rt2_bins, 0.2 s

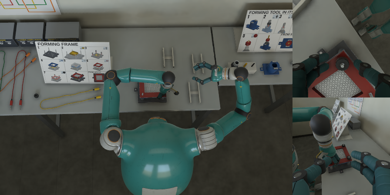R 399 -217 321, 23 86 -45, 97 -24 4, 40, tips 0 -29 146, 12 28 146, -12 28 146. L 369 -64 101, 0 0 -100, -76 65 0, 50, tips 0 34 145, 12 -33 147, -12 -33 146. Base. Camera -236 134 1784, 32 -5 -94, -4 -100 4

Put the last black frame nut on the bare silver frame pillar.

0 128 128 128 128 128 128 173 128 128 128 128 128 128 128 128 128 128 128 134 128 128 128 154 128 128 128 128 128 128 128 128 128 128 128 128
